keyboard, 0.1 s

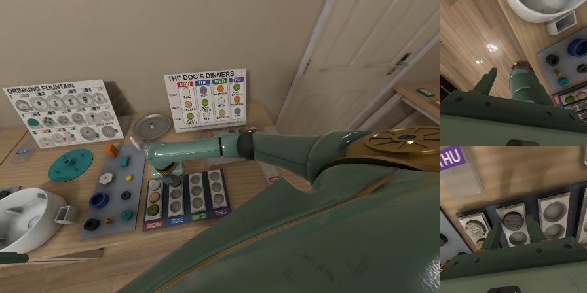R -192 592 256, 0 100 -1, 99 0 17, 51. L -535 477 -40, 0 100 0, 55 0 83, 69. Base. Camera 637, 0 80 60, 100 0 0

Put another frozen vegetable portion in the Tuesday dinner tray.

R> d9 r10 w5 e1
